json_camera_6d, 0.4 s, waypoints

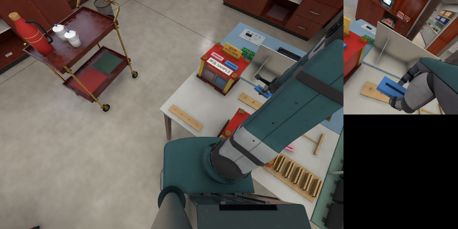R 475 -123 769, -7 27 96, 81 -55 21, 15, tips 14 26 124, 15 68 125, 7 45 63. Base. Head 0 66. Camera 1716, 0 -41 -91
{"arm": {"position": [0.475, -0.123, 0.769], "rotation": [-0.585, -0.791, 0.178, 0.808, -0.551, 0.207], "gripper": 0.015, "thumb": [0.014, 0.026, 0.124], "index": [0.015, 0.068, 0.125], "middle": [0.007, 0.045, 0.063]}, "base": [0.000, 0.000, 0.000], "head": [-0.001, 1.151]}

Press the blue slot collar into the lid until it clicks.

{"arm": {"position": [0.582, -0.020, 0.725], "rotation": [-0.271, -0.938, 0.215, 0.962, -0.260, 0.079], "gripper": 0.000, "thumb": [0.016, 0.039, 0.121], "index": [0.017, 0.054, 0.121], "middle": [0.007, 0.045, 0.063]}, "base": [0.000, 0.000, 0.000], "head": [-0.002, 1.150]}
